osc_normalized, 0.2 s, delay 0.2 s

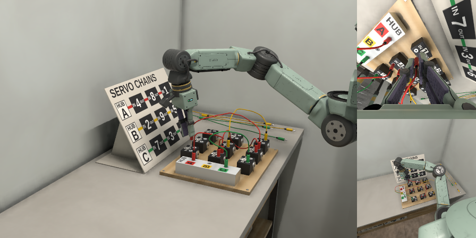R 696 165 125, -15 -17 -97, 82 -58 -2, 10. Base. Camera 175 1448 604, 38 -87 -30, -91 -41 3

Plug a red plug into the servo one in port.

[0.000, -0.005, -0.014, 0.000, 0.000, 0.000, 0.92, 0.000, 0.000, 0.000]
